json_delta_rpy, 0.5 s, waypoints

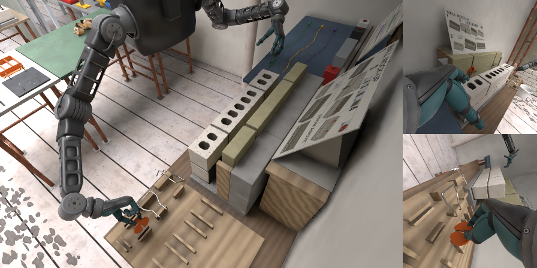R 507 -562 846, 67 11 -74, -17 99 0, 1, tips 15 35 124, 16 57 125, 6 44 64, -10 42 56. L 323 370 1040, -13 -70 -70, -96 27 -9, 96, tips 15 12 123, 21 -106 124, 4 -106 125, -13 -107 122. Base. Camera 905 -542 1672, -50 39 -78, 67 74 -6

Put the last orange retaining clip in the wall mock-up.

{"right": {"position": {"x": 1.9, "y": 80.7, "z": 90.6}, "rotation": {"roll": 0.3, "pitch": 0.4, "yaw": 0.1}, "thumb": {"thumb_x": 3.1, "thumb_y": 26.1, "thumb_z": -10.9}, "index": {"index_x": 5.0, "index_y": -24.7, "index_z": -11.8}, "middle": {"middle_x": 0.0, "middle_y": 0.7, "middle_z": -1.3}, "ring": {"ring_x": 0.0, "ring_y": 0.3, "ring_z": -0.5}}, "left": {"position": {"x": 0.3, "y": 0.3, "z": -0.2}, "thumb": {"thumb_x": 0.0, "thumb_y": -0.1, "thumb_z": 0.0}, "index": {"index_x": 0.0, "index_y": 0.1, "index_z": 0.0}, "middle": {"middle_x": 0.0, "middle_y": 0.1, "middle_z": 0.0}}, "base": {"forward": 0.1, "left": -0.6, "turn_left": 0.0}}
